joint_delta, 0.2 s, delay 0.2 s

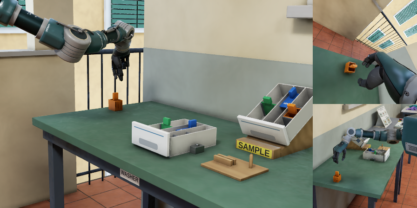R joints 61 2 -61 63 72 -67 -47, 582 187 153, 12 1 -99, -5 100 1, 45, tips 15 17 124, 24 77 125, 7 77 126, -10 40 66, -21 39 60. Torso joints 809. Base. Camera 280 -1535 395, 26 95 -20, 97 -26 2

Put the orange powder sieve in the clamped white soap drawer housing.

R548430428339658486251501t500500500i500500500m500500500r500500500l500500500 B500500500
